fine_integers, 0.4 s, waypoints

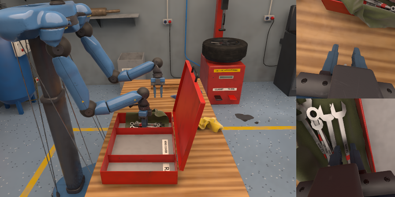R 462 -95 39, 0 0 -100, -17 -99 0, 21. L 550 106 144, 0 -38 -93, -100 0 0, 32. Base. Camera 547 -1281 834, -4 89 -45, 100 3 -4
46195,-9471,3931,-31276,2706,25,2074,54993,10626,14444,20088,-20112,3923,3236,0,0,0

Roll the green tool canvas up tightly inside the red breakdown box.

46210,-9499,3595,-31279,2685,14,2074,55001,10629,14438,20088,-20111,3924,3236,0,-10,-2
